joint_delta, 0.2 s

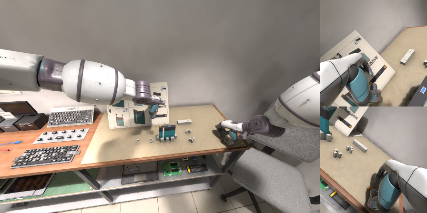R joints -6 132 -29 126 149 23 -25, 497 -505 30, 0 0 -100, 100 2 0, 13, tips 24 35 133, 26 81 135, 9 55 93. L joints 130 19 -118 105 -119 47 -106, 711 -124 132, 0 0 -100, -88 48 0, 13, tips 24 -34 133, 26 -82 135, 9 -54 93. Torso joints 474. Camera 203 -22 589, 77 -21 -61, -26 -97 0

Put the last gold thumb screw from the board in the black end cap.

R468496516496509520497501t500500500i500500500m500500500 L500501500501500500501501i500499500m500500500
